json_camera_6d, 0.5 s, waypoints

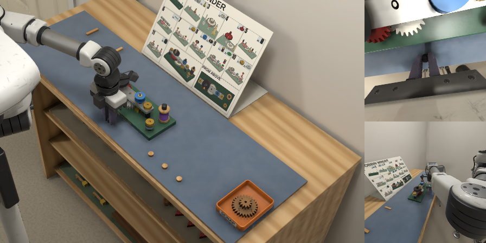R -219 -10 1676, -5 69 72, 72 52 -45, 15. Base. Camera 1235, 5 -69 -72
{"arm": {"position": [-0.219, -0.010, 1.676], "rotation": [0.691, -0.496, 0.526, 0.721, 0.523, -0.454], "gripper": 0.015}, "base": [0.000, 0.000, 0.000]}

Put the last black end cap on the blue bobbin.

{"arm": {"position": [-0.219, -0.023, 1.661], "rotation": [0.687, -0.500, 0.527, 0.725, 0.522, -0.449], "gripper": 0.008}, "base": [-0.001, 0.000, 0.000]}
